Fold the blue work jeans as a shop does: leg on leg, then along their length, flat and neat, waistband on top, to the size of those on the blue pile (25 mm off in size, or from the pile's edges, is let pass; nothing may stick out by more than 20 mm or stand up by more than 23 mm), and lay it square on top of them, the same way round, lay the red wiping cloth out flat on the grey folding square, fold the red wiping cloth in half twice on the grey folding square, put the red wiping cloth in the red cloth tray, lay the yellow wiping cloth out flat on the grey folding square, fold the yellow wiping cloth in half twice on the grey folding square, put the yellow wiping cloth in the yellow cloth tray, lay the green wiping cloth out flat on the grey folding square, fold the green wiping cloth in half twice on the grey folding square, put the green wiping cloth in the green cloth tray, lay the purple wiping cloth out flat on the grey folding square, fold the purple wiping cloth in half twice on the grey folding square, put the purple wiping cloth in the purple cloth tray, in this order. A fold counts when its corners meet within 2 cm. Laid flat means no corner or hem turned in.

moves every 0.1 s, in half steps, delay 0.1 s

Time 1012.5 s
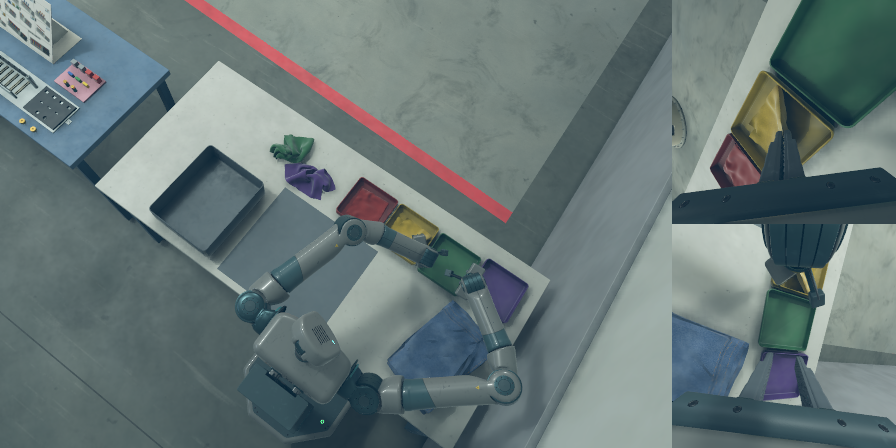C570 R647982373519593532549463579041e645908268 L607999421500588548519547414003e529934402

R474496466 L497514486497500500500
R473496462 L498516485496500499500
R473498459 L498518485494500500500
R476498461e502502472 L499518483494500500500
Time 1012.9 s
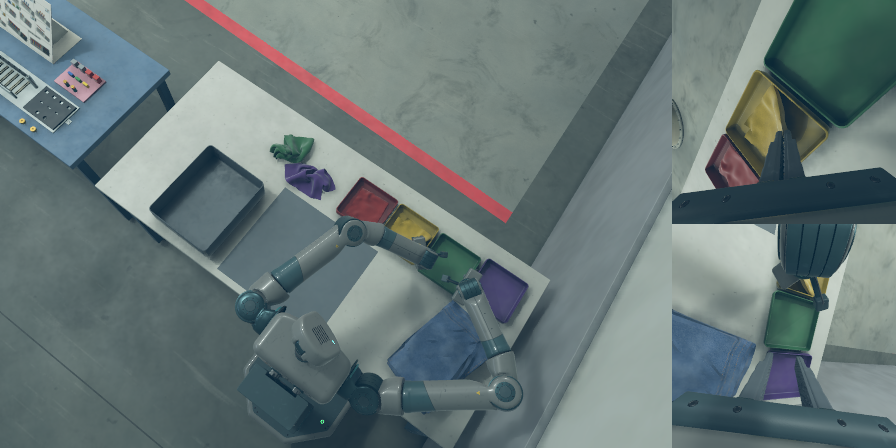C570 R643982368519593532549463579041e645908264 L607999419500589546519545413003e529935402

R479498464 L499518483494502500500
R482498473 L499520483493502499500
R486498479 L498522485493502499500
R490498488 L497524486489500498500
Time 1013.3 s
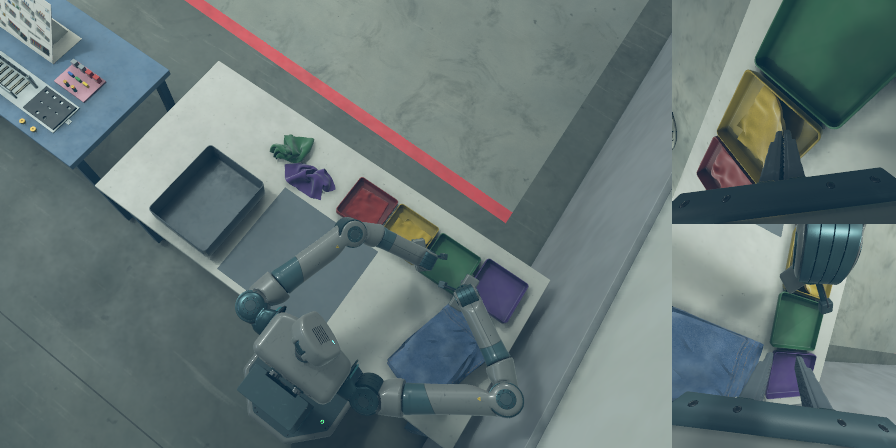C570 R640982362519593532549463579041e646909259 L607999417500590543518543411003e530937402

L498526487484500499500
L499530486479500500500
R496498499 L501532484476502500500
L499526486477502498500
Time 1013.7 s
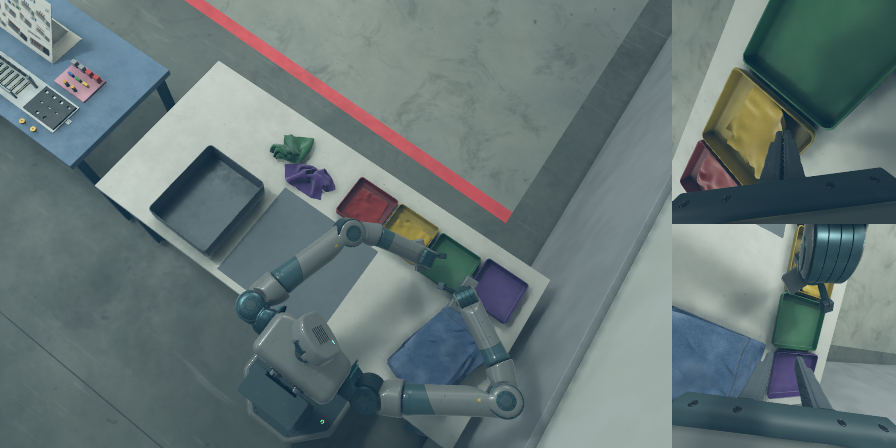C570 R640982361519593532549463579041e646909258 L607999415500594535518535408003e529941403

L499520489480502498500
hold
L497504494493500499500
hold
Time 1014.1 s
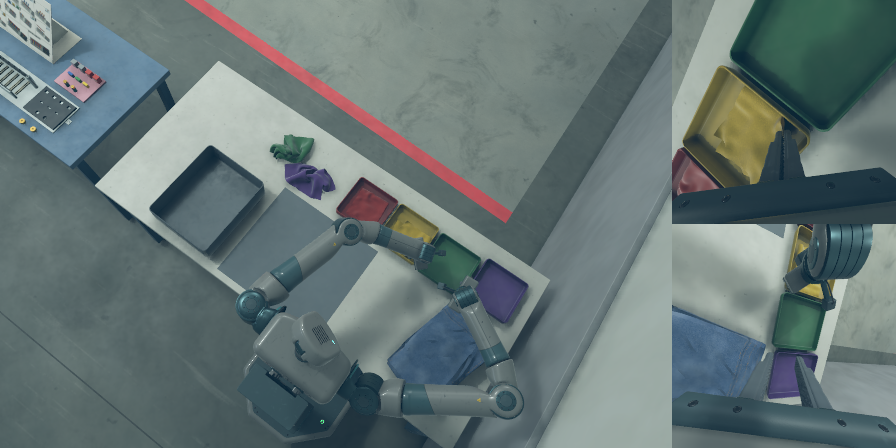C570 R640982361519593532549463579041e646909258 L607999413501597526517526405003e527945405

hold
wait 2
L499500499497500500514
L499500499496500499511
L499498499493500499500
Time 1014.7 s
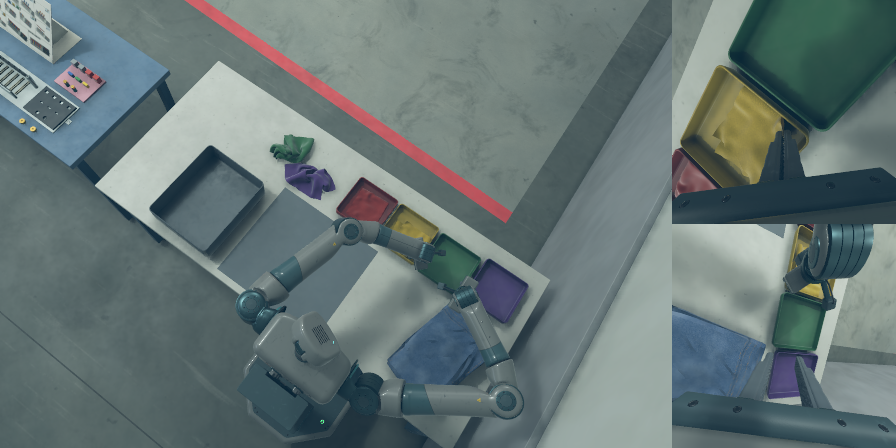C570 R640982361519593532549463579041e646909258 L607999413501597525517525405008e527945405

L499492499
L497480500496500499500
L497464503497500500504
Re500502506 L497444506e499468501
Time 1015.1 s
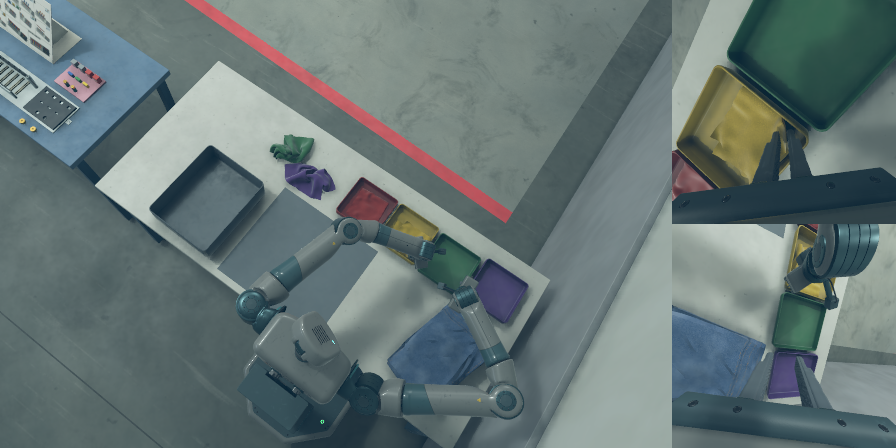C570 R640982361519593532549463579041e646909258 L607999413501598522518522404014e526946406

L496430510
L491430513499498499500
L480436517499498499506
L453446530496494496500
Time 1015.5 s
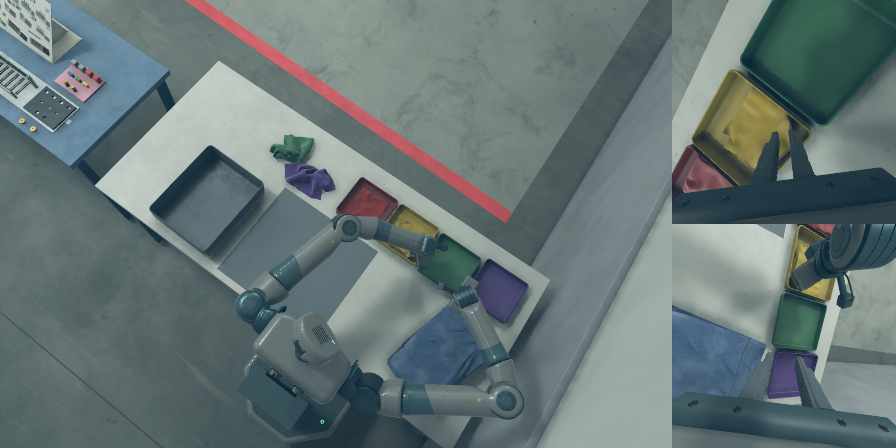C570 R640982361519593532549463579041e646909258 L607999414501598521518521404018e525940407

L427454547493492493503e422462567
L401460567487488491500
L387466573485488489503
L394474566485488489500
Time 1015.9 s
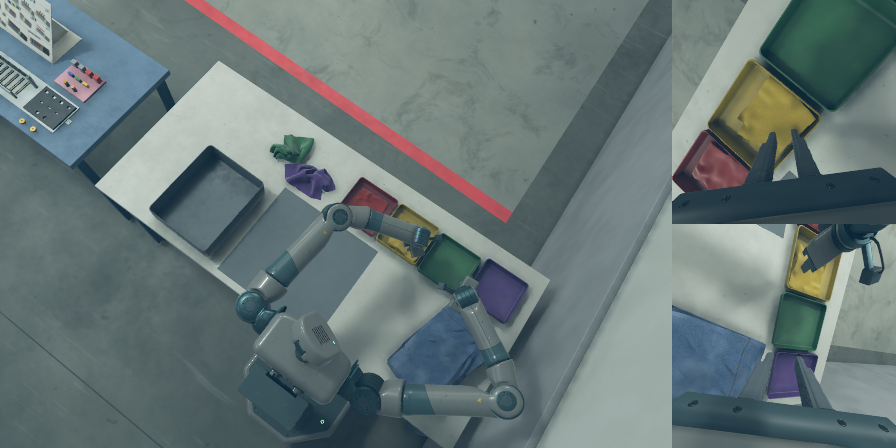C570 R640982361519593532549463579041e646909258 L599999420503598519522517404027e515933417

L414480549488490492500e405488557
L446486529
L472492513
hold
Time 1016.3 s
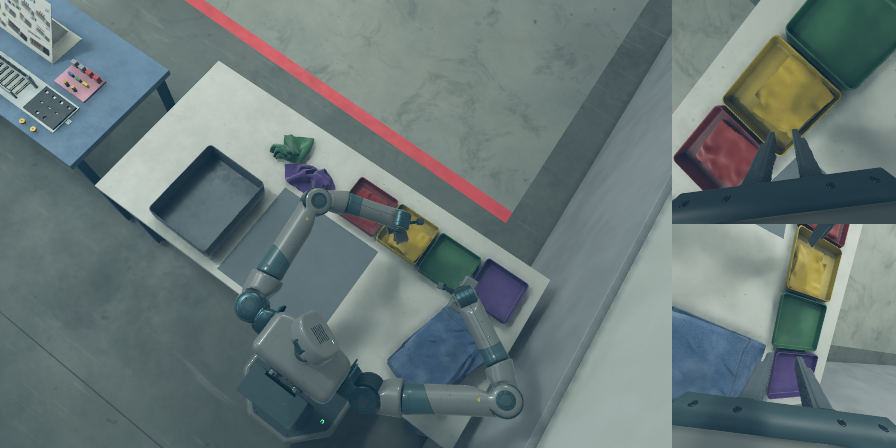C570 R639982362519593532549463579041e646909258 L585999430508599512528510404030e498930428

hold
hold
hold
hold
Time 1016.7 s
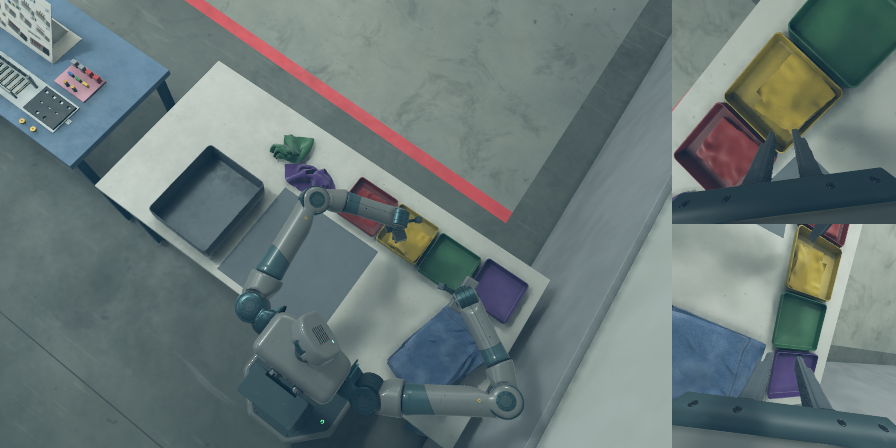C570 R640982361519593532550463579041e646909258 L584999430507599512528509405030e497930428

R493502505500498500503 L494496500
R488506513499496501500 L492496503499500499504
R480516531496490502495 L486496506499498499500
R471522549493486502494 L479496511
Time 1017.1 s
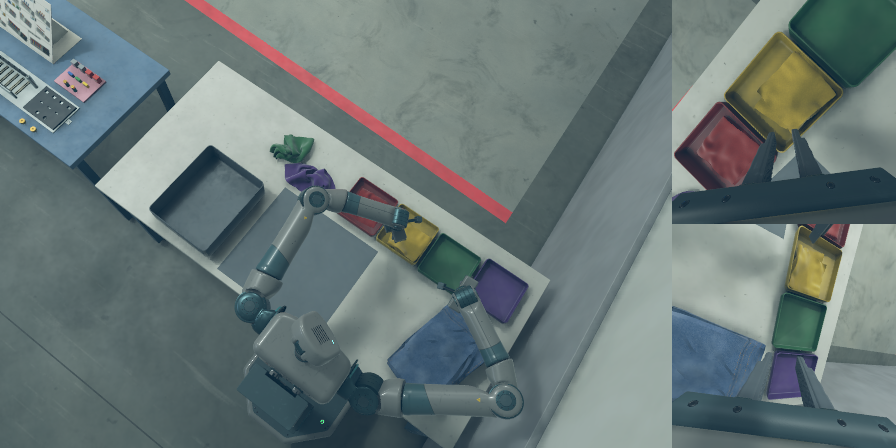C570 R639982362519593532549463579044e646909258 L583999430507599512528509405032e496930428

R462532568492482503500e496492591 L475498515499496499497
R453542581490478505500 L471496520497496497500
R442548593490474505500 L466496523497496497500
R437554602489470506500 L461496524496496496500
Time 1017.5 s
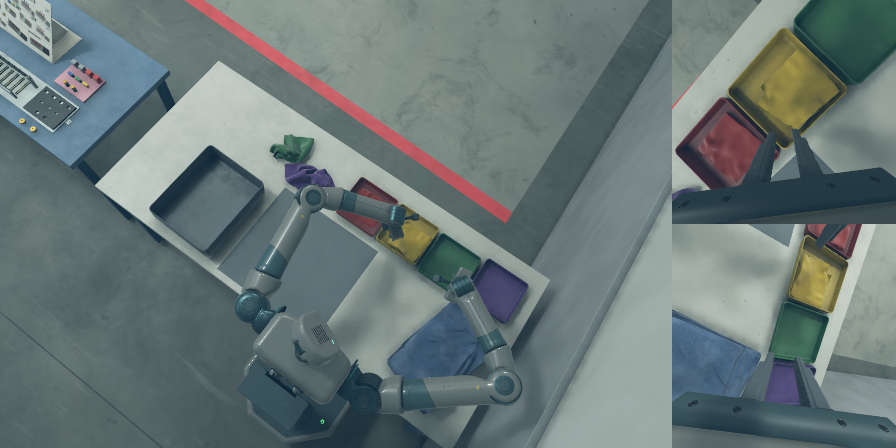C570 R635987371514595529543468585038e645908270 L580999432508599511530508405031e493930430

R430558612489466506500e476520648 L457494523496496496500
R430560618488466508503 L454494526496494496500
R429562622486464506500 L453494528497494497505
R429562625486466506495 L453496530497494497500e455500516
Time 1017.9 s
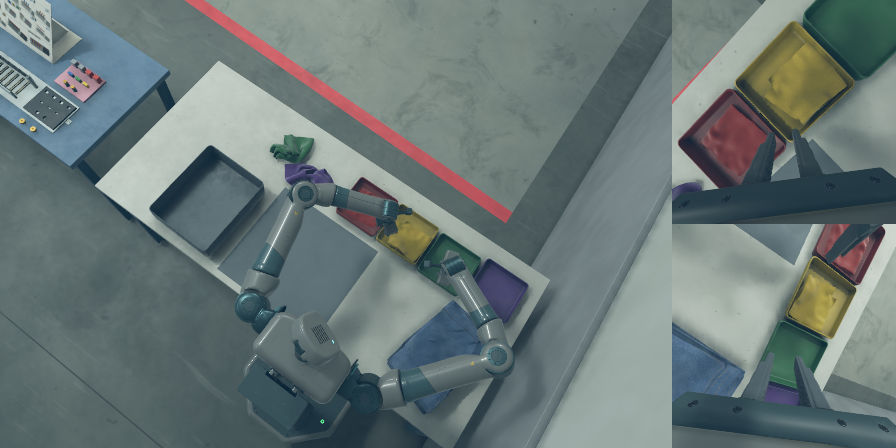C570 R625996388506597524528475593039e642910292 L575999436510599509532505406031e486930433

R431564623488466508500 L456496530497494497500
R433562618488466508500 L457496529496494496500
R438558609489468506500 L459496525
R442552599490470505500e429564622 L461494522497496497500
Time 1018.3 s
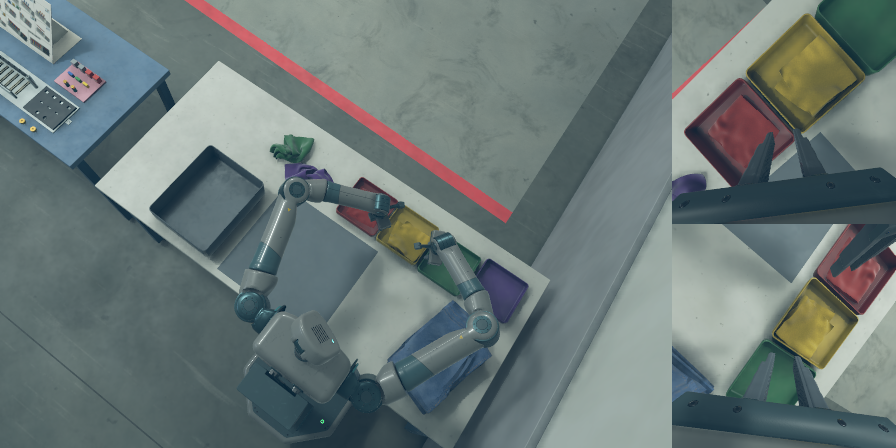C570 R615999407499599516512484598034e635918316 L568999441511599507535503407036e478930436

R450546587493476505500 L467494518497496497503e472502507
R458538573493480505500 L472496515
R467528554494484503503 L479496511499498499496
R476520538 L487498505
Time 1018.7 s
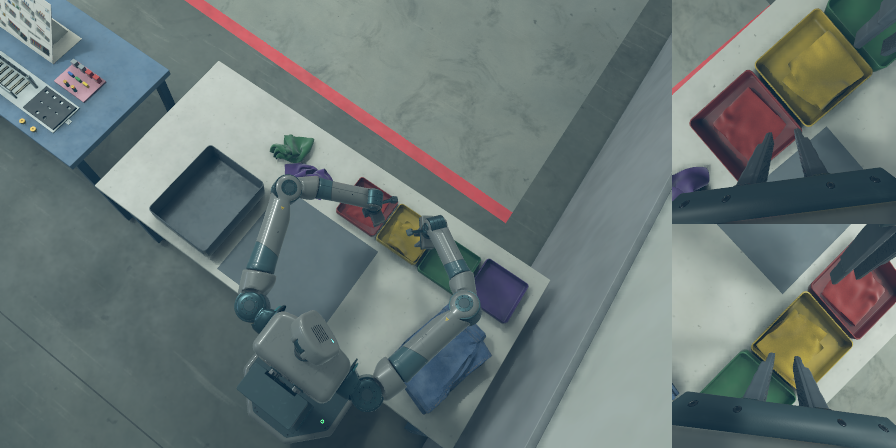C570 R607999422493599510498490599034e625927333 L563999445512599506538501407039e472930438

R487512520500494500495 L493498502
hold
hold
hold
